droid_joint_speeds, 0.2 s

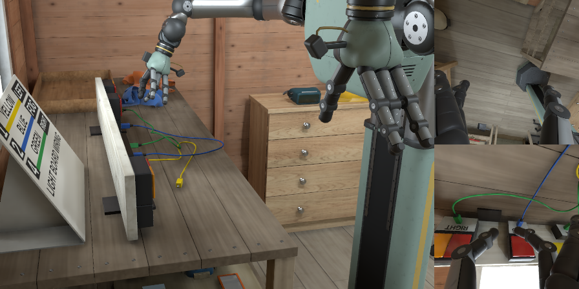R joints 111 106 -110 107 -63 -2 -6, 442 -575 124, 47 6 -88, -11 99 1, 27, tips 0 -23 144, 23 103 129, 0 21 147, -23 102 129. L joints -7 146 -5 108 -53 47 -145, 435 468 326, 0 0 -100, 0 -100 0, 126, tips 0 76 145, 23 -101 130, 0 -74 147, -23 -101 130. Torso joints 731. Base. Camera 889 1013 541, -38 -86 -34, -92 40 1

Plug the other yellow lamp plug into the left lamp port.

[0.00, -0.02, 0.03, 0.52, -0.07, 0.00, 0.07, 0.79, 0.000, 0.000, 0.000, 0.000, 0.000, 0.000, 0.000, 0.000, 0.000, 0.000, 0.000, 0.000, 0.00, 0.00, 0.00, 0.00, 0.00, 0.00, 0.00, 0.00, 0.000, 0.000, 0.000, 0.000, 0.000, 0.000, 0.000, 0.000, 0.000, 0.000, 0.000, 0.000, -0.001, 0.000, 0.000, 0.00]
